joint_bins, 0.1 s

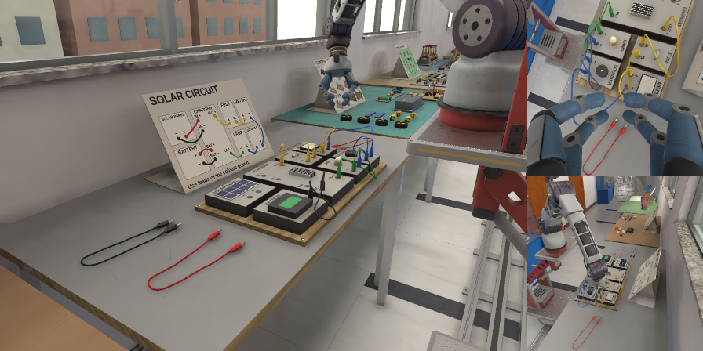R joints 36 48 92 10 63 -62, 622 -273 201, -22 36 -91, 93 35 -9, 22, tips 18 -20 130, 18 18 128, -18 19 147, -18 -18 147. Torso joints 561. Base. Camera 132 953 451, 50 -78 -37, -84 -54 -1

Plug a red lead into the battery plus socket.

133 134 121 137 135 129 45 128 128 128 128 128 128 128 128 128 128 128 128 128 128 128 128
